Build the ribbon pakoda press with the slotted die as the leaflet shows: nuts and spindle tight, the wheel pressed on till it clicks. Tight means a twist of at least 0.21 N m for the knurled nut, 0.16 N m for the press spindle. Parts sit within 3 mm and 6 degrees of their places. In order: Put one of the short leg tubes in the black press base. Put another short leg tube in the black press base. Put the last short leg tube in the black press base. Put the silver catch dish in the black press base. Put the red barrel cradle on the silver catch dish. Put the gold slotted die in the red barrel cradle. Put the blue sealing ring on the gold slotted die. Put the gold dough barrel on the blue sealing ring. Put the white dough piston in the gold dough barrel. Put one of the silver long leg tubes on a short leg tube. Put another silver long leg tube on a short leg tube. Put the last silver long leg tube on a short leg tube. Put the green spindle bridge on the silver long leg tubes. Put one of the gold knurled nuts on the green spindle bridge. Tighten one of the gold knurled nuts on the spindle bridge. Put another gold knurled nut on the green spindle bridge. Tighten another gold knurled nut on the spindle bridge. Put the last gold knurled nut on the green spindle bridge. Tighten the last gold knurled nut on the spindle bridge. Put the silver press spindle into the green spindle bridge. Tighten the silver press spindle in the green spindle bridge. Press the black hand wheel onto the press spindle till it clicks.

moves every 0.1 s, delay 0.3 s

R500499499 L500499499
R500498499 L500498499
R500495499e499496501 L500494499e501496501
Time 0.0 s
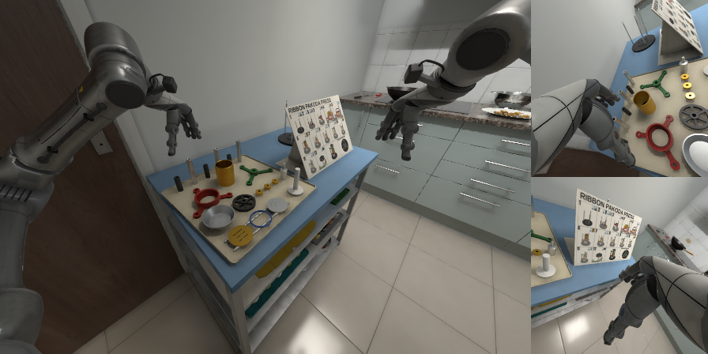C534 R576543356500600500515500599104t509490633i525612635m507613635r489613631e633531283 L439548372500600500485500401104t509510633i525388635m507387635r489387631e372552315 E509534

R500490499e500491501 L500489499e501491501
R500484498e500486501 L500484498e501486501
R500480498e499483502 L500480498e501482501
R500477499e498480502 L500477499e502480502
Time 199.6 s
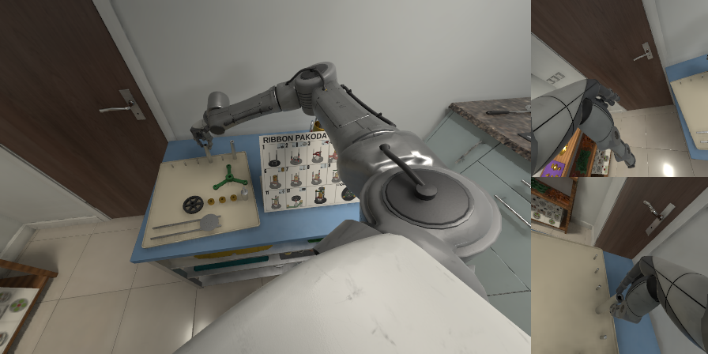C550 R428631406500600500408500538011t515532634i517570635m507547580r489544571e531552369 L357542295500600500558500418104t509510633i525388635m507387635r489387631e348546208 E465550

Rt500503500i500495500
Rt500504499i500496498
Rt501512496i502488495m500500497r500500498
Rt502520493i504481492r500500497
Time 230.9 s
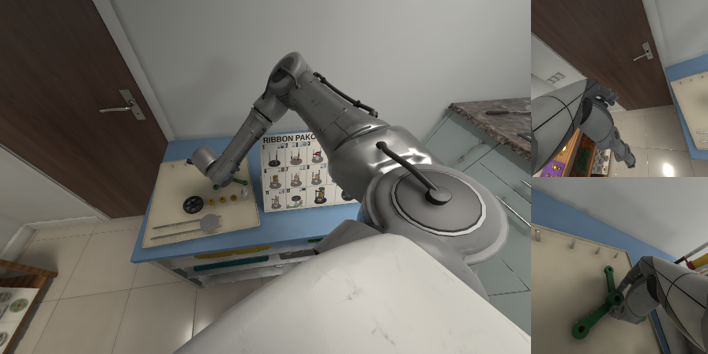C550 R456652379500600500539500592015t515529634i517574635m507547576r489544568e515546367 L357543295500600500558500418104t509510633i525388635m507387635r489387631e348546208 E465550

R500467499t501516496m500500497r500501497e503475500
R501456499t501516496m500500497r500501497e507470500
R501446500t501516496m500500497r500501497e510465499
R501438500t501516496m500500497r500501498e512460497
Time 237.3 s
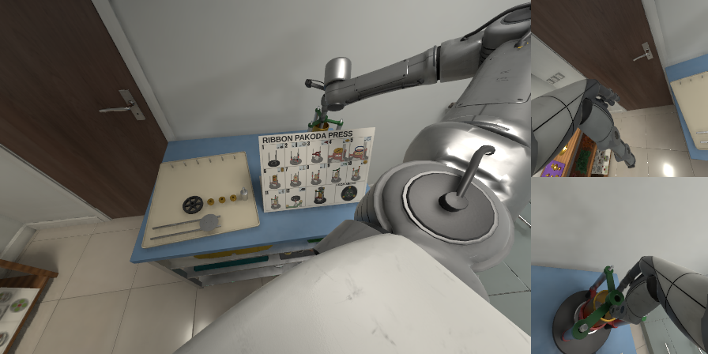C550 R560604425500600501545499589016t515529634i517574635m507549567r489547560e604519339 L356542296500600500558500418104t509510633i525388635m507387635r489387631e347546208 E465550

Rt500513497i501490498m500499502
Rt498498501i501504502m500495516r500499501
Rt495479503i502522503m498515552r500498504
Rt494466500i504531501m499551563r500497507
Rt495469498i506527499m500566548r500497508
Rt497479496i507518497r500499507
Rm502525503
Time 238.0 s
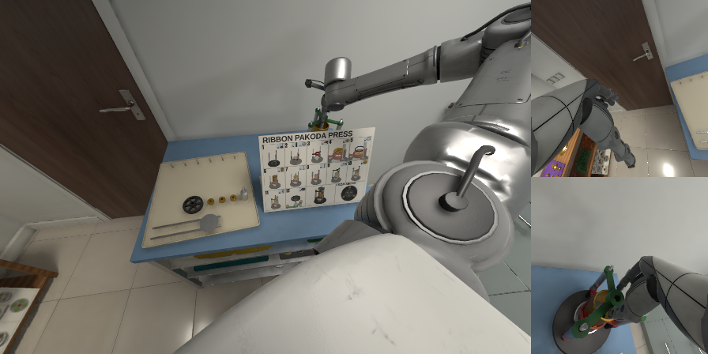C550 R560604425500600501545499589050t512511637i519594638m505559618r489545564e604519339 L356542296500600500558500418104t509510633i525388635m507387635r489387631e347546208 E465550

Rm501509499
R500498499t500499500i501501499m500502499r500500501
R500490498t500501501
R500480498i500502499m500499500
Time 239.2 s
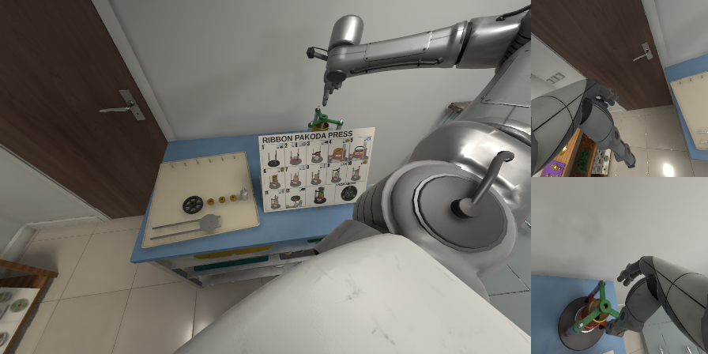C550 R551578420499600502539499592078t511505634i525600635m507597635r489543571e608516334 L356542296500600500558500418104t509510633i525388635m507387635r489387631e347546208 E465550

R444507463499486500500t502510500i500489500m500489500
R444508462499485500500t500503500i500489500m500495500
R444509462499484500500t500502500i500495500m500496500
R444509462499483501500t500502500i500496500
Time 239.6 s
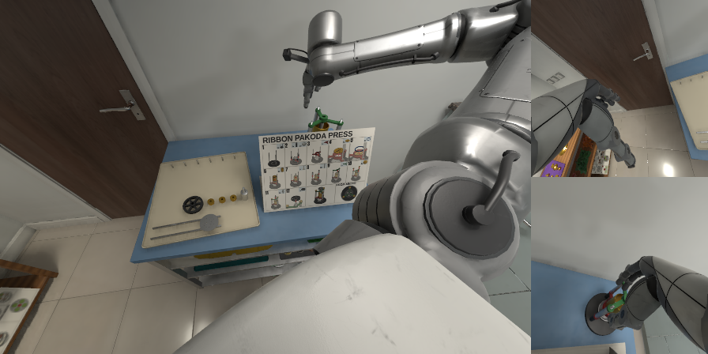C550 R528578405500600502521499598051t513518634i525587635m507583635r489543571e603513338 L356543296500600500558500418104t509510633i525388635m507387635r489387631e347546208 E465550

R444509463499483501500i500501500m500498500e468492521
R444508463499483501500t500499500m500500501e463491522
R444508463499483500500t500501500i500499500e459493523
R444509462499482500500t500505500i500497500m500497500r500500499e456495523
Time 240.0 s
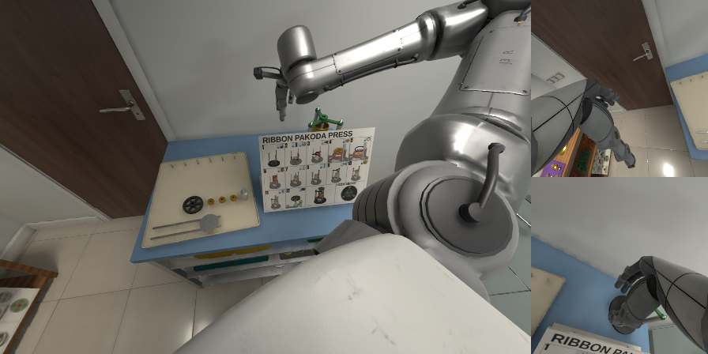C550 R504582389500600501497499600043t514521634i525581635m507579635r489543571e591511347 L356542296500600500558500418104t509510633i525388635m507387635r489387631e347546208 E465550

R445509463499483501500t500500501i501500500m500500499r499500500e453496521
R445508462499484501500t500500501i500499500r500500501e450498520
R444508462500485501500t500499500m500502500r500500501e445499518
R445509463500485501500e442501515
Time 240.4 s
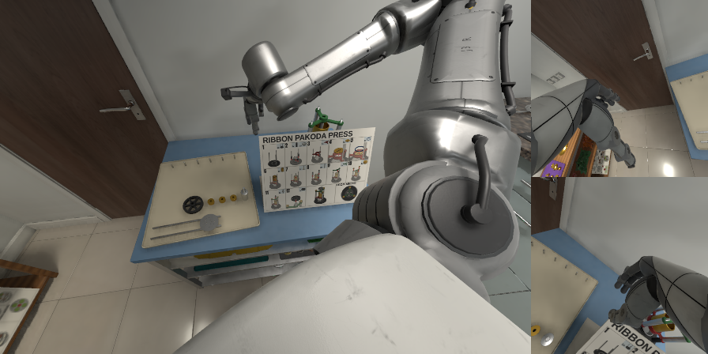C550 R480586374500600500472500596039t514523634i525580635m507578635r489543571e573508356 L356543296500600500558500418104t509510633i525388635m507387635r489387631e347546208 E465550

R446513464499486501500e440505512
R448519465499488501500e438511510
R455532469500489501500e442522510
R464544475500491501500
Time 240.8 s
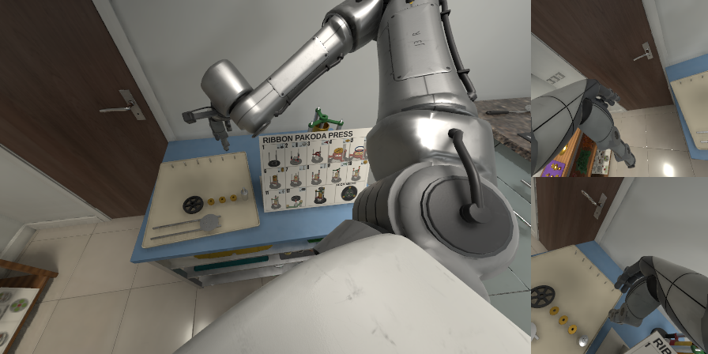C550 R457590359500600500453500588041t514522634i525579635m507580635r489543572e549508362 L356543295500600500558500418104t509510633i525388635m507387635r489387631e348546208 E465550

R478556484499494501500
R492563493499496501500e478551510
R500566498e486553508
R503564499e489554505
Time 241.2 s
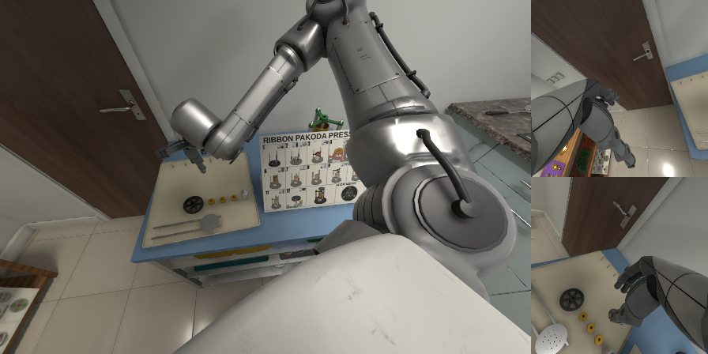C550 R441608349501600500442500581041t514522634i525579635m507580635r489543572e528520366 L356543295500600500558500418104t509510633i525388635m507387635r489387631e348546208 E465550

R503556499e492546503
R502546499e494539501
R502535499e495531500
R502524499e497522499
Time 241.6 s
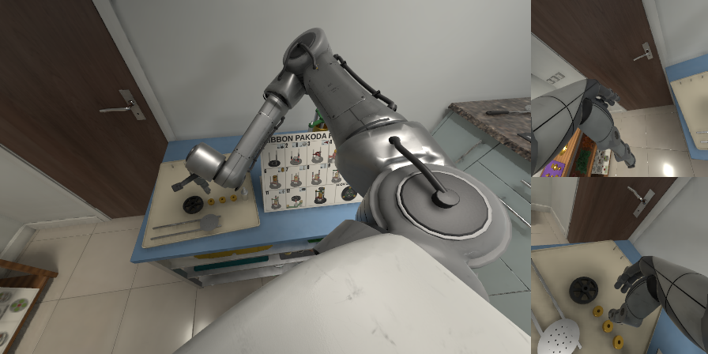C550 R440634348500600500440500580041t514522634i525579635m507580635r489543572e522540368 L356543295500600500558500418104t509510633i525388635m507387635r489387631e348546208 E465550

R502513499
hold
hold
hold
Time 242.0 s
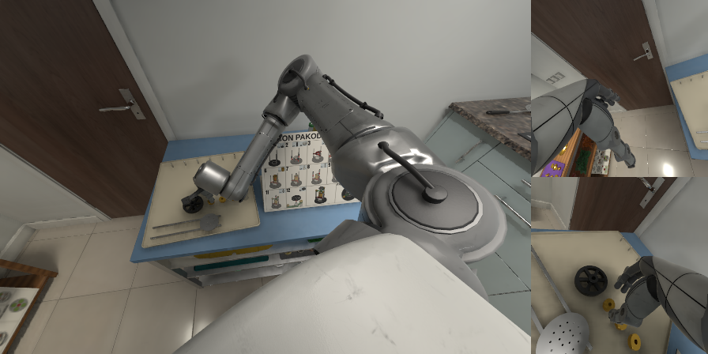C550 R440645348500600500440500580041t514522634i525579635m507580635r489543572e521550368 L357543295500600500558500418104t509510633i525388635m507387635r489387631e348546208 E465550

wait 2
R502499501
hold
R502500500
hold
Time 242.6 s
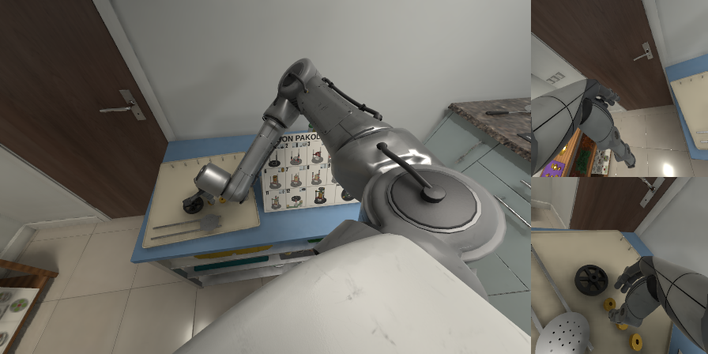C550 R441645348500600500440500580041t514522634i525579635m507580635r489543572e522550368 L356543295500600500558500418104t509510633i525388635m507387635r489387631e348547208 E465550

hold
R502507499
R502515499501499500500
R502518499
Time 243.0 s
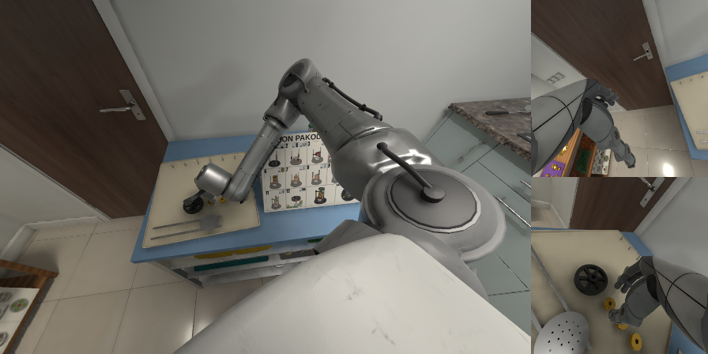C550 R441645348500600500440500580041t514522634i525579635m507580635r489543572e522550368 L356543295500600500558500418104t509510633i525388635m507387635r489387631e348547208 E465550

R501516499e496513498
R501510498e497507499
hold
hold
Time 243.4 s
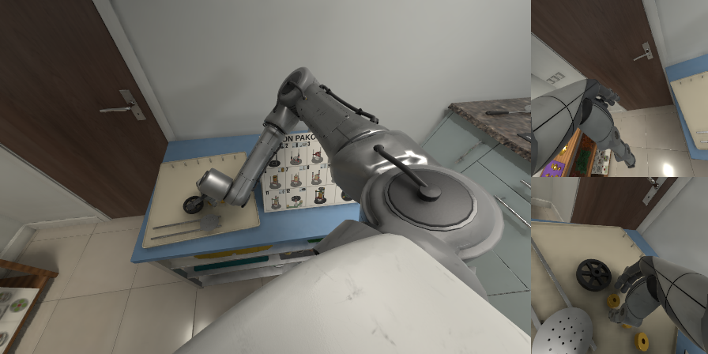C550 R441652348500600500440500580041t514522634i525579635m507580635r489543572e521556368 L356543295500600500558500418104t509510633i525388635m507387635r489387631e348547208 E465550

Rt500502500m500498500
Rt501505500i500496500m500495500
Rm500495500
Rt501504500i500496500m500495500
Rt501503500i500496500m500495500
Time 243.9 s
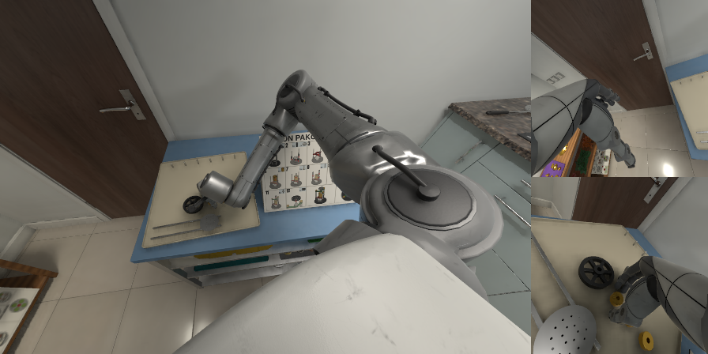C550 R441653347500600500440500580038t514524634i525579635m507578635r489543572e521556368 L356542295500600500558500418104t509510633i525388635m507387635r489387631e348546208 E465550

Rt500503500i500496500m500495500
Rt501503500i500496500m500495500
Rt501503500i500496500m500495500
Rt501504500i500496500m500495500
